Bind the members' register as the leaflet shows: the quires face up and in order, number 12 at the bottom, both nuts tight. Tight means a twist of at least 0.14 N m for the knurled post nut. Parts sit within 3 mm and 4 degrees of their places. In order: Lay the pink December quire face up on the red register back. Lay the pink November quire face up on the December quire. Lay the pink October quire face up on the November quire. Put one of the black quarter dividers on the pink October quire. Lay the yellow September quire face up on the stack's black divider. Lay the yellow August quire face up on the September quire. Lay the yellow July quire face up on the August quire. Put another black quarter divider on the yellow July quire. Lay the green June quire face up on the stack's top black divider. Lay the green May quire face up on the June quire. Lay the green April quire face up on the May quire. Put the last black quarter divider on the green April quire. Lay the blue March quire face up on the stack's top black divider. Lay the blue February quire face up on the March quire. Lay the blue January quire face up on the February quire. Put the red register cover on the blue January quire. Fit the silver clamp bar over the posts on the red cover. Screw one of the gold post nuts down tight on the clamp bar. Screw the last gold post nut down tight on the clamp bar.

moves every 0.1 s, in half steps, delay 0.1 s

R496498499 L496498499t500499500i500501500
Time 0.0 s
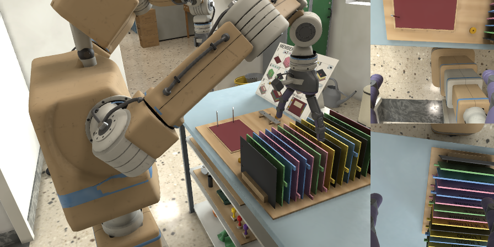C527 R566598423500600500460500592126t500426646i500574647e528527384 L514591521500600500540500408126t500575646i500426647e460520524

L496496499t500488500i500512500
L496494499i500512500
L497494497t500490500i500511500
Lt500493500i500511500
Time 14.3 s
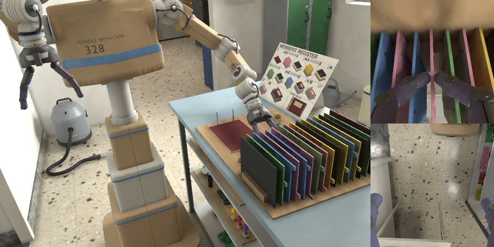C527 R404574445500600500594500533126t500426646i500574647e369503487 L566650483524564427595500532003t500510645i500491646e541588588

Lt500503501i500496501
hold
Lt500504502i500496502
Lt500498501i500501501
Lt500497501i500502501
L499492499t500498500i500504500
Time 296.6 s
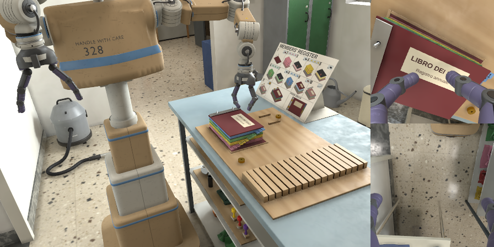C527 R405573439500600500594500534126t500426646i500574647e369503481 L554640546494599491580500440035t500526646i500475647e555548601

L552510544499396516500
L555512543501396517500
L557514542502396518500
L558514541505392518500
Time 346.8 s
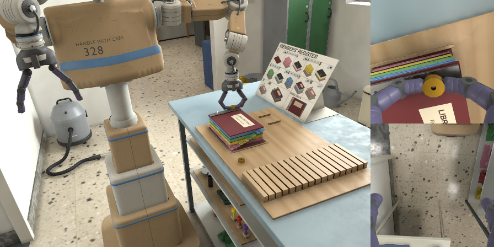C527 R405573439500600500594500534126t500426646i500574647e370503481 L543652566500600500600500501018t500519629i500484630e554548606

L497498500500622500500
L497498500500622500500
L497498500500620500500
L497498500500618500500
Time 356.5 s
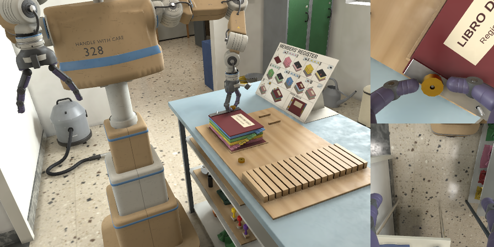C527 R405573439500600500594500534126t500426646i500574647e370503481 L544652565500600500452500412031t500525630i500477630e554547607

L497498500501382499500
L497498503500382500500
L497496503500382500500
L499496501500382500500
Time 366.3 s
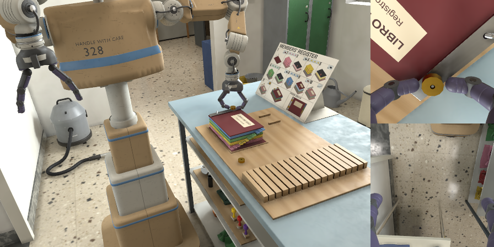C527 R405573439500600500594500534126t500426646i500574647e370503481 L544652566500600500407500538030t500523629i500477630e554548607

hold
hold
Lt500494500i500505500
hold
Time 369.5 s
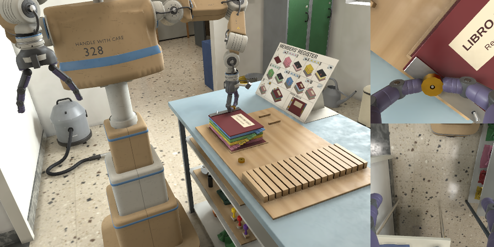C527 R405573439500600500594500534126t500426646i500574647e370503481 L544652566500600500444500417018t500518629i500483630e554548607

L499496501500604500500
L499496501500584500500
L499496501500548500500
L499496501499516499500
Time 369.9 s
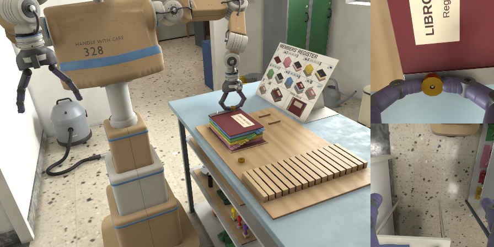C527 R405573439500600500594500534126t500426646i500574647e370503481 L544652566500600500402500478018t500518629i500483630e554548607

hold
hold
L499496501500498500500t500493497i500511495
L499496501500492500500t500498499i500504499
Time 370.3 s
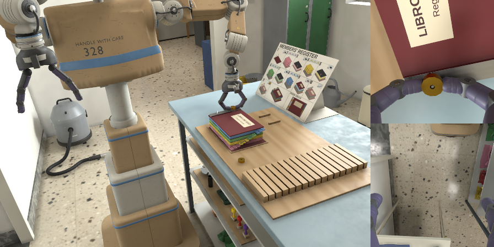C527 R405573439500600500594500534126t500426646i500574647e370503481 L544652566500600500401500485018t500518629i500483630e554548607

L499496501500468500500t500501500i500499500
L497496503500442500500t500503500i500497500
L496496502500416500500t500504500i500495499
L497498500500398500500
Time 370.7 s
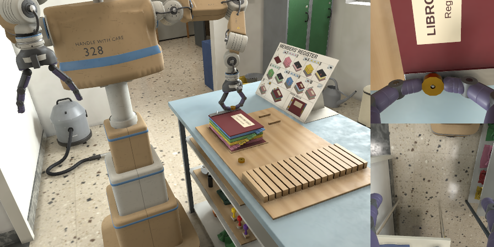C527 R405573439500600500594500534126t500426646i500574647e370503481 L544652566500600500407500464022t500520630i500481631e554548607

L497498500500390500500t500502500
L497496503500392500500
L497496503500390500500i500499501
L496496502500390500500
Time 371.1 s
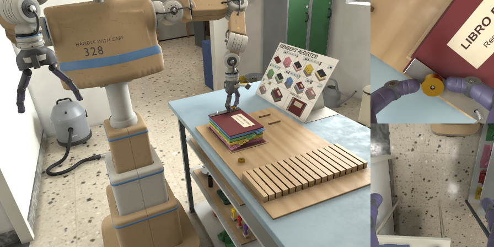C527 R405573439500600500594500534126t500426646i500574647e370503481 L544652566500600500458500409029t500523630i500478630e554548607

L497498500500390500500
L497498500500390500500
L499496501500390500500
L497496503500390500500
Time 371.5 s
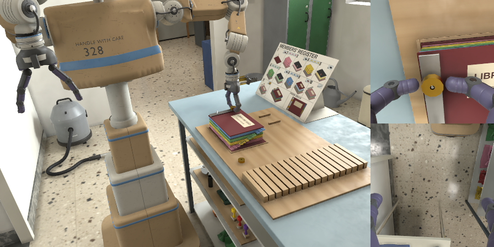C527 R405573439500600500594500534126t500426646i500574647e370503481 L544652565500600500537500407030t500524630i500477631e554548607

L497498503500390500500
L496498502500390500500
L497496500500390500500
L496496502500388500500
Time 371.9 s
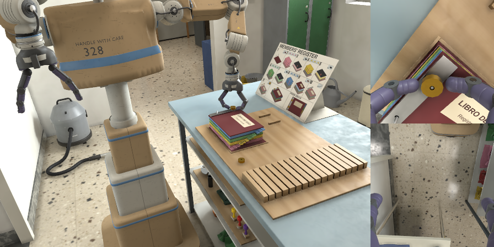C527 R405573439500600500594500534126t500426646i500574647e370503481 L544652566500600500592500462030t500524630i500477631e554548607

L497496503500390500500
L499498501500388500500
L499498501500388500500
L497496500500392500500
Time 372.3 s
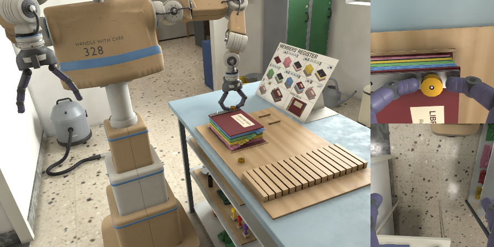C527 R405573439500600500594500534126t500426646i500574647e370503481 L544652566500600500586500550030t500524630i500477631e554548607

L497496500500404500500
L497496500500420500500
L497498503500452500500
L497496503500482500500
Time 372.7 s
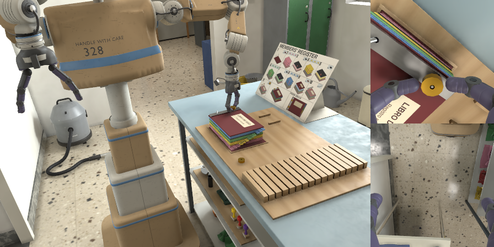C527 R405573439500600500594500534126t500426646i500574647e370503481 L544652565500600500544500590030t500524630i500477631e554548607

hold
hold
Lt500495500i500505500
L499498501
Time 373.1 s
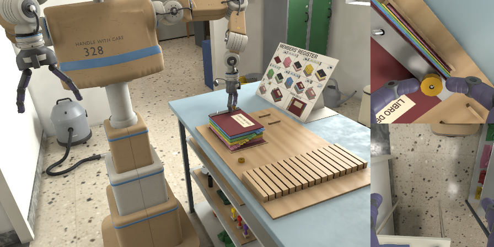C527 R405573439500600500594500534126t500426646i500574647e370503481 L544652566500600500536500593030t500523630i500477631e554548607

L499498501500502500500t500495500i500505500
L497498500500504500500i500501500
L497496500500514500500t500501499i500504498
L499496501500532500500t500497497i500510495
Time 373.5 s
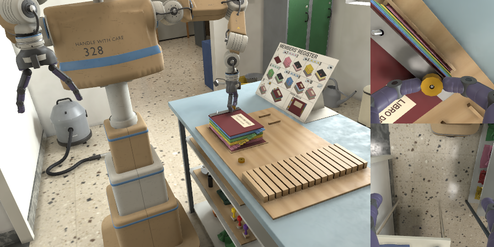C527 R405573439500600500594500534126t500426646i500574647e370503481 L544652566500600500539500592022t500519630i500480631e554548607

L499498501500568500500t500493495i500515492
L499498501499600499500
L497496503499616499500t500492497i500514493
L499496504500620500500t500492497
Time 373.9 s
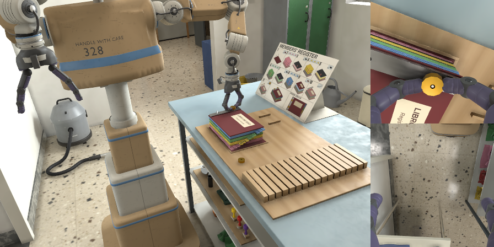C527 R405573439500600500594500534126t500426646i500574647e370503481 L544652565500600500582500558019t500518628i500483629e554548607

L500496503500620500500
L499496501500620500500
L499496501500622497500i500515493
L500498503499620499500
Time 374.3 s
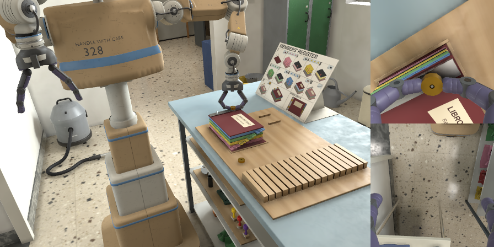C527 R405573439500600500594500534126t500426646i500574647e370503481 L544652565500600500597500474018t500517629i500483630e554548607

L500498503500622500500
L500496503500620500500
L499496501499622499500
L499498501499622499500
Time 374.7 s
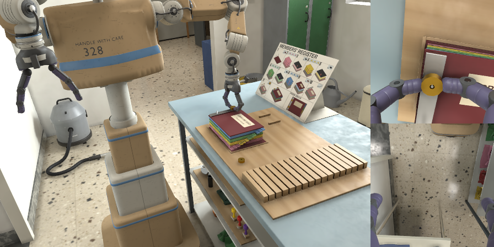C527 R405573439500600500594500534126t500426646i500574647e370503481 L544652565500600500542500409018t500518629i500483630e554548607

L500498500500622500500
L500496500500618500500
L499496501500606500500
L497498500499592499500
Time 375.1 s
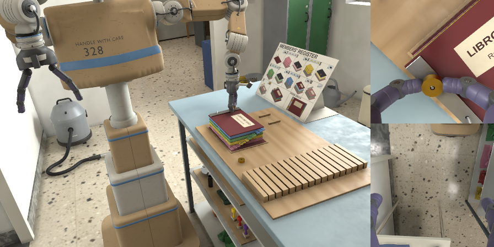C527 R405573439500600500594500534126t500426646i500574647e370503481 L544652565500600500457500410019t500518629i500483630e554548607

L496498502499576499500
L493498504500566500500
L492496506501552501500
L492498509501542501500
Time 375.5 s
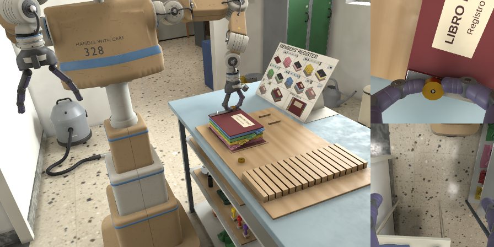C527 R406573439500600500594500534126t500426646i500574647e370503481 L545652564501600500418500443017t500518629i500484630e554548607

L492498509500526500500
hold
hold
hold
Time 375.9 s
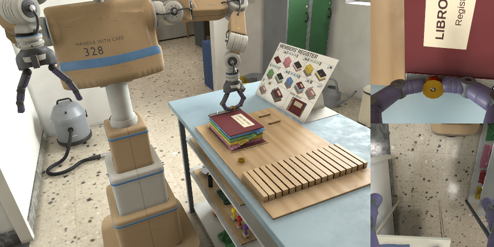C527 R405573439500600500594500534126t500426646i500574647e369503481 L545652565500600500410500456018t500518629i500484630e554548607

L495496506t500493497i500510495
Lt500498499i500504499
L495494506t500501500i500499500
L495490506t500503500i500497500
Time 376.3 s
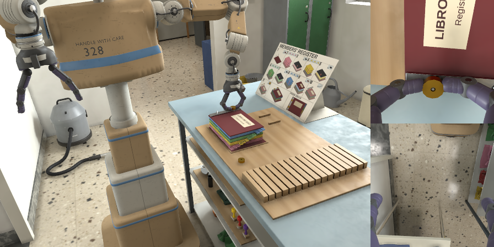C527 R405573439500600500594500534126t500426646i500574647e370503481 L544652565500600500410500456019t500519630i500483631e554548607

L496474504t500505500i500496499
L500454503499496501500t500508500i500491500
L506430503492486500500t500505500i500493500
L510414504482472502500
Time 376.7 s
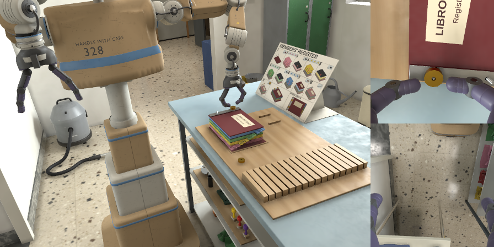C527 R405573439500600500594500534126t500426646i500574647e370503481 L545645565500600499411499454033t500526630i500477630e554544607

L510426507469454507500
L509446505458440510500
L508466500452432513500
L507480496452432519500
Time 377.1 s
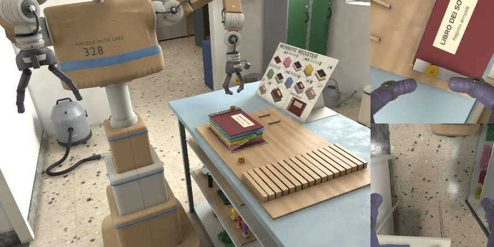C527 R405573439500600500594500534126t500426646i500574647e370503481 L547632565500597476432483428037t500527630i500474630e548520614

L505492491453432524500
L502498486451430528500e491528538
L501502479453430533500
L496506472455432540500
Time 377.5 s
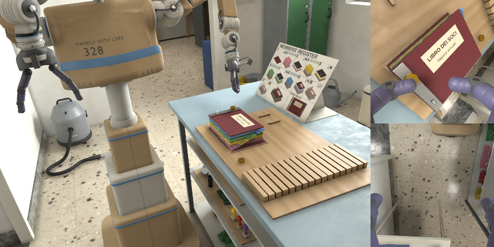C527 R405573439500600500594500534126t500426646i500574647e370504481 L548631562504584446479448417037t500527630i500474630e543519622

L494512459456430550500
L492518444461428556500
L486524421471426566500
L480528402483426574500
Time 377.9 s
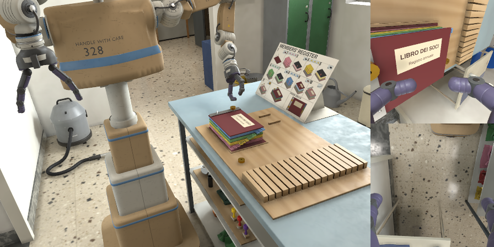C527 R405573439500600500594500534126t500426646i500574647e370504481 L548634551509567427542431441037t500527630i500474630e547532622

L476528385500430576500
L475526381518436572500
L475522389532444560500
L478520397541450550500
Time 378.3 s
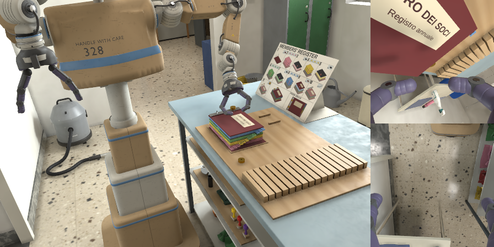C527 R405573439500600500594500534126t500426646i500574647e370504481 L543641527507574433592469475037t500527630i500474630e553546612

L483520407548454539500
L485520417552456529500e503544333
L483524424555456524500e484534315
L482528431556458517500e460524312
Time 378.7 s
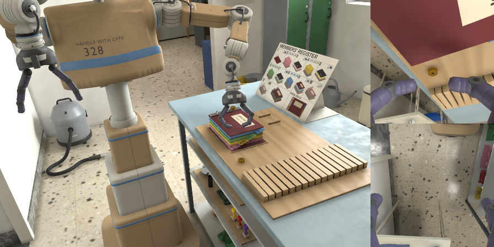C527 R405573439500600500594500534126t500426646i500574647e370503481 L540647508501592461600499502037t500527630i500474630e556557586

L480542440553462511500
L479556450548466504500
L483560471533478500500
L488554492517488499500
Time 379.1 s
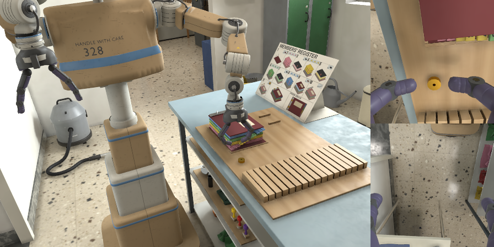C527 R405573439500600500594500534126t500426646i500574647e369503481 L536657496500600495596502528037t500527630i500474630e544563551

L495534506
L497512506
L499500504
hold
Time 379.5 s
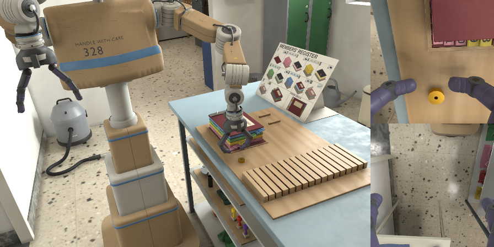C527 R405573439500600500594500534126t500426646i500574647e369503481 L536663496500600500595500531037t500527630i500474630e537567543

hold
hold
B502500500
B509500500
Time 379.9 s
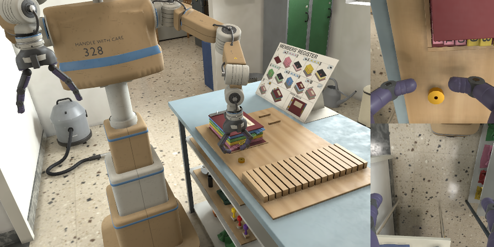C527 R405573439500600500594500534126t500426646i500574647e370503481 L536663496500600500595500531037t500527630i500474630e537567543

B517500500
B521499500
B518499500
B512500500
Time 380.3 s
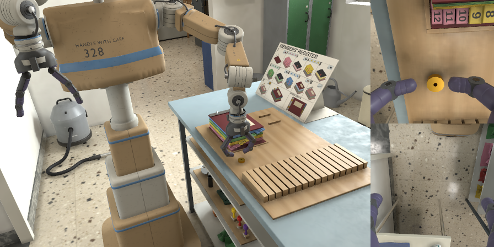C527 R408574432500600500594500534126t500426646i500574647e372504475 L538664489500600500595500531037t500527630i500474630e538567537

hold
hold
hold
hold
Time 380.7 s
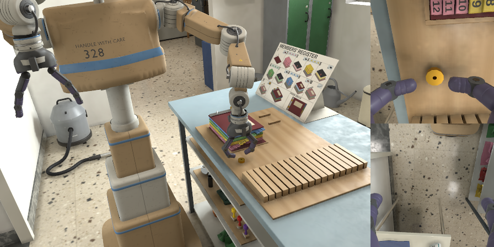C527 R408573431500600500594500534126t500426646i500574647e372503472 L539663488500600499595500531037t500527630i500474630e541567535

hold
hold
hold
hold
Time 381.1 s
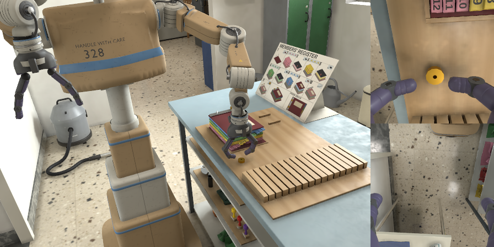C527 R408573430500600500594500534126t500426646i500574647e373503472 L539663487500600500595500531037t500527630i500474630e540567535

L501512501
L506528500
L503530500
L499522501
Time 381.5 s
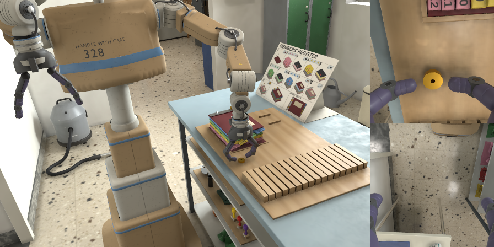C527 R408573431500600500594500534126t500426646i500574647e372503472 L540668487500600500595500531037t500527630i500474630e538569534

L497510503
hold
L497496503
hold
Lt500494500i500505500
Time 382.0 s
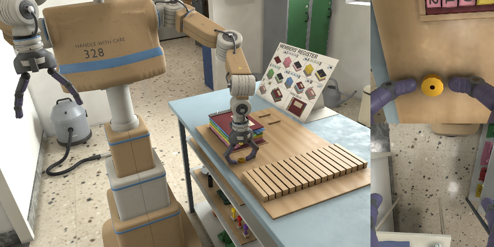C527 R408573431500600500594500534126t500426646i500574647e372503472 L540670487500600500595500531037t500527630i500474630e537571533

hold
L497496503i500505500
Li500505500
Lt500499500i500505500
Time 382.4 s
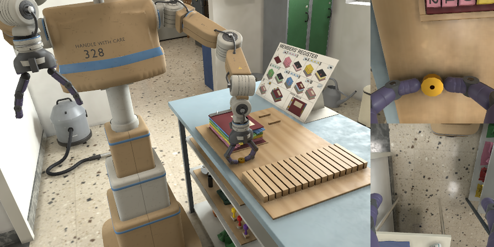C527 R408573431500600500594500534126t500426646i500574647e372503472 L540670487500600500595500531025t500521630i500480630e537571533

Lt500498500i500505500
Lt500497500i500505500
Lt500501500i500501499
Lt500498498i500505497
Lt500496497i500508495
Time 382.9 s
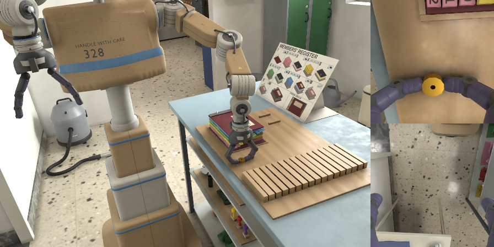C527 R408573431500600500594500534126t500426646i500574647e372503472 L540670487500600500595500531021t500520630i500483631e537571533

Lt500494497i500509495
Lt500494498i500509496
Lt500494498i500509497
Lt500494498
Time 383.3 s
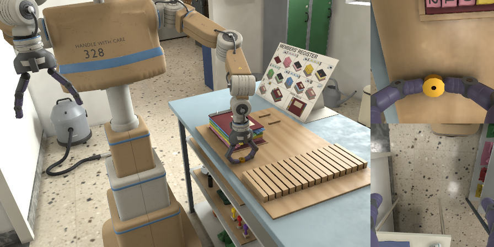C527 R408573431500600500594500534126t500426646i500574647e372503472 L540670487500600500595500531019t500520629i500484629e537571533

hold
hold
hold
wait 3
L499478507
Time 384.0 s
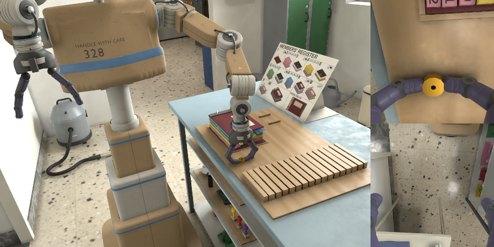C527 R408573431500600500594500534126t500426646i500574647e372503472 L540670487500600500595500531019t500519629i500484630e537571533

L499460513499498499500
L501438523496490496500
L500426538493480493500
L502422557485466489500
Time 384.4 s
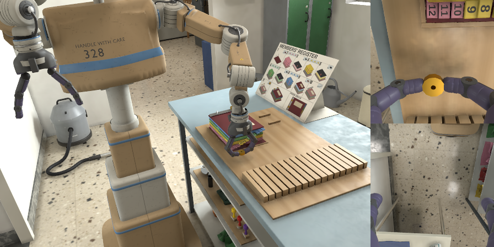C527 R408573431500600500594500534126t500426646i500574647e372503472 L540661490502600497593499536019t500519629i500484630e542567538

L501428572481454488500
L501440583478444491500
L499450592476436494500
L497464596479430499500
